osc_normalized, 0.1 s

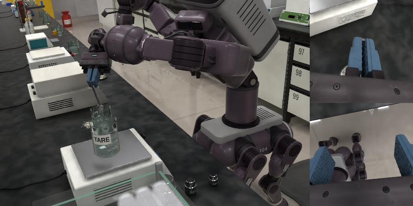R 522 -330 225, 19 -1 -98, 0 -100 0, 94. L 826 224 214, 44 69 -58, 85 -53 1, 5. Camera 1030 1216 574, -35 -84 -42, -91 42 -7

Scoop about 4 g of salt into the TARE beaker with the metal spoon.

[0.000, 0.001, 0.000, 0.000, 0.000, 0.000, -1.00, -0.021, -0.036, -0.088, 0.062, -0.033, 0.012, 1.00]
